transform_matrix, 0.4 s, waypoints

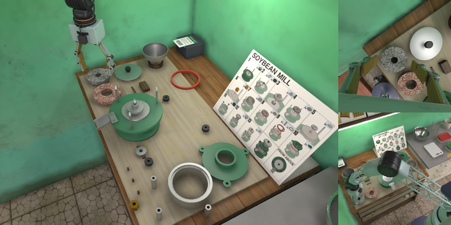R 610 610 73, 0 0 -100, 75 -66 0, 128. Base. Camera 463 -462 835, 31 62 -72, 90 -44 0
matrix: 0.661 0.750 0.004 0.610 0.750 -0.661 -0.002 0.610 0.001 0.005 -1.000 0.073; gripper: 0.128
base: 0.000 0.000 0.000

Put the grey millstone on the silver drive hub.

matrix: 0.662 0.749 0.004 0.609 0.749 -0.662 -0.001 0.611 0.002 0.004 -1.000 0.044
